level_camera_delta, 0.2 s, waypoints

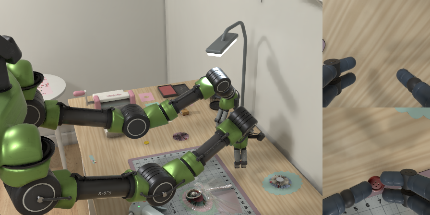R 243 950 1375, 5 100 7, -2 7 -100, 10, tips 0 -13 129, 12 13 130, -12 14 130. L 236 937 1614, 0 100 0, 72 0 69, 53, tips 0 36 146, 12 -35 146, -12 -34 146. Camera 993, -2 46 89, 100 3 0

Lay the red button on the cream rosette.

R526500488503524498490t500502498i500499501m500498499 L500500500500500500501t500501500i500500500m500500500
